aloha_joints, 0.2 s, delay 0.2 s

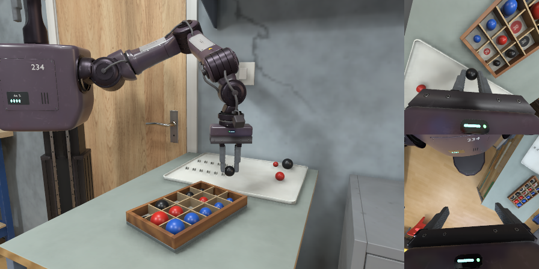R joints 158 11 -119 84 80 115 -42, 307 17 470, 0 0 -100, 0 100 0, 110. L joints 12 117 -35 96 -65 24 -94, 323 597 85, 0 0 -100, -7 -100 0, 27. Torso joints 736. Base. Camera 1054 442 336, -97 10 -21, 10 99 1
[0.206, 2.045, -0.611, 1.679, -1.143, 0.414, -1.637, 0.24, 2.755, 0.190, -2.077, 1.458, 1.399, 2.003, -0.741, 1.00, 0.736, 0.000, 0.000, 0.000]

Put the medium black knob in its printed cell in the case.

[0.035, 1.992, -0.295, 1.838, -1.212, 0.338, -1.385, 0.00, 2.756, 0.190, -2.077, 1.458, 1.399, 2.003, -0.740, 1.00, 0.736, 0.000, 0.000, 0.000]
